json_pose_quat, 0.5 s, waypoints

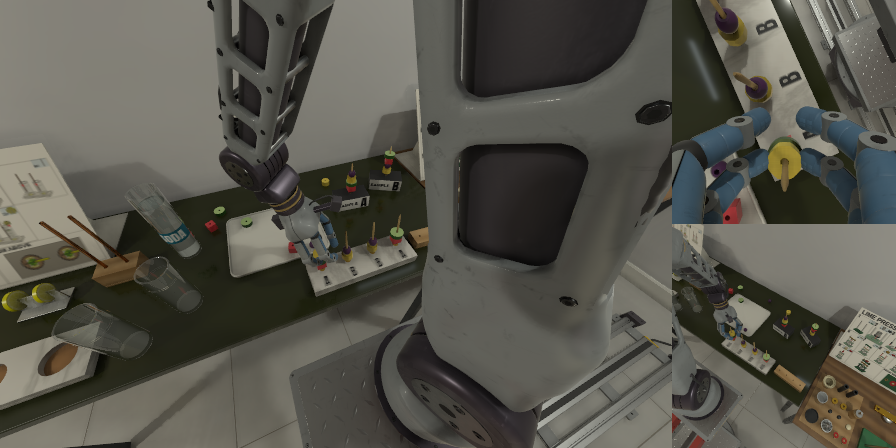R 586 78 100, -18 -35 -92, -92 38 3, 18, tips 18 -17 147, 18 17 147, -18 19 147, -18 -19 147. Base. Head -21 48. Camera 305 162 519, 62 -24 -75, -36 -93 0
{"arm": {"position": [0.586, 0.078, 0.100], "rotation": [0.176, 0.548, -0.812, 0.099], "gripper": 0.018, "thumb": [0.018, -0.017, 0.147], "index": [0.018, 0.017, 0.147], "middle": [-0.018, 0.019, 0.147], "ring": [-0.018, -0.019, 0.147]}, "base": [0.000, 0.000, 0.000], "head": [-0.369, 0.844]}

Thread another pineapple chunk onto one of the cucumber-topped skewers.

{"arm": {"rotation": [0.175, 0.548, -0.812, 0.099], "gripper": 0.028, "thumb": [0.018, -0.023, 0.147], "index": [0.018, 0.023, 0.147], "middle": [-0.018, 0.013, 0.144], "ring": [-0.018, -0.013, 0.143]}}
